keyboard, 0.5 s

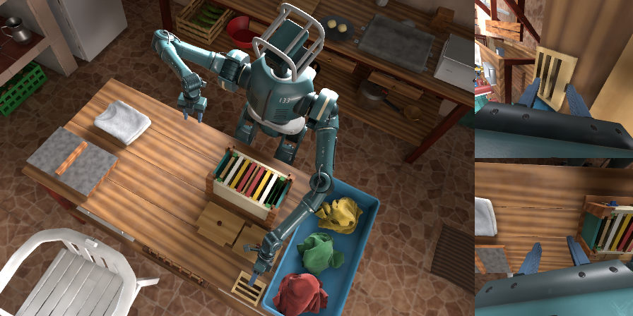R -118 1226 863, -2 100 -8, 97 0 -24, 50. L 159 1513 251, -31 77 -56, 37 64 67, 52. Base. Camera 1548, 5 88 48, 100 -6 0

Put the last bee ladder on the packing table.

R> d14 f7 s13 i1 e2 x4 L> d19 r54 w27
